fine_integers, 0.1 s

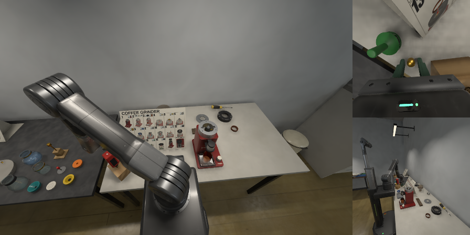R 349 367 19, 0 -1 -100, -70 -71 0, 34. Base. Camera -89 -4 817, 69 -6 -72, -8 -100 0
34904,36745,1916,29015,-11968,95,3383,0,0,0

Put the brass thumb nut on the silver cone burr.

34952,36826,1542,29032,-11976,103,3383,-10,-12,-2
